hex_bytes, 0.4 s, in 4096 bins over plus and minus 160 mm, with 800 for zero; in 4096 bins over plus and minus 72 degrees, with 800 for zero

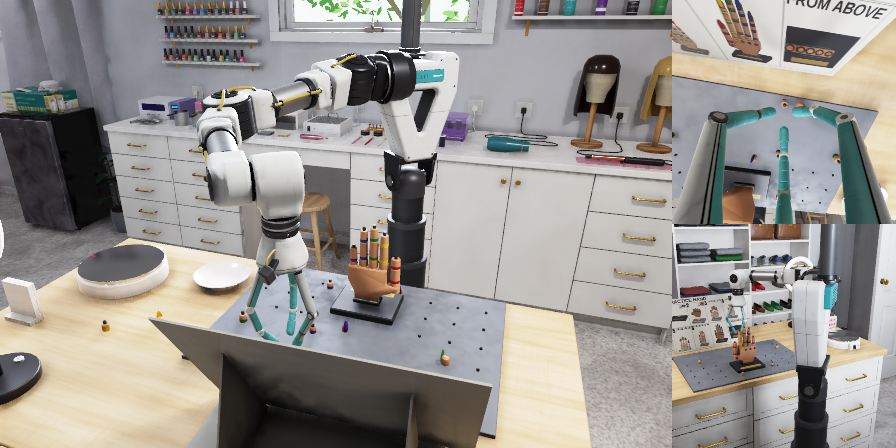R -89 518 702, 0 100 1, -77 -1 64, 29, tips 0 -21 199, 18 10 200, -18 11 200. Base. Camera 611, 0 40 92, 100 1 0

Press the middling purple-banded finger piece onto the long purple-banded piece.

8077FE8F88067FA7FFD5D800800800800800800800800800800800800
